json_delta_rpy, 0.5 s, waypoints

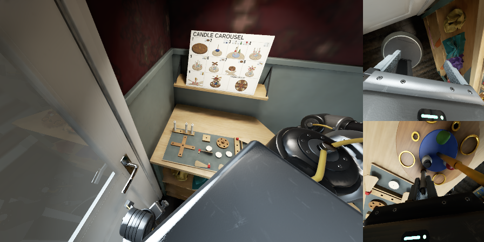R 58 -662 92, 0 0 -100, -99 10 0, 15. L 253 -19 59, 13 -22 -97, 7 -97 23, 110. Base. Head -38 47. Camera 113 -51 748, 54 -42 -73, -62 -79 0

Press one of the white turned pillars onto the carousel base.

{"right": {"position": {"x": 0.5, "y": 0.7, "z": 6.7}, "rotation": {"roll": -0.1, "pitch": 0.0, "yaw": 0.0}, "grip": 0.12}, "left": {"position": {"x": -0.2, "y": 0.8, "z": 0.3}, "rotation": {"roll": -0.2, "pitch": -0.6, "yaw": -0.3}}, "base": {"forward": -0.1, "left": 0.0, "turn_left": 0.0}}
